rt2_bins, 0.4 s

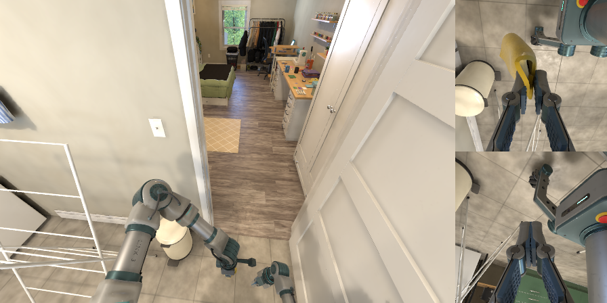R 335 -112 581, -6 45 -89, -85 -50 -19, 0. L 309 25 833, -4 -1 -100, -100 0 4, 7. Base. Head 5 40. Camera 88 11 1699, 76 6 -65, 9 -100 0

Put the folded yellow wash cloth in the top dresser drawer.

0 128 128 128 128 128 128 255 128 127 128 128 128 128 242 209 102 106 128 128
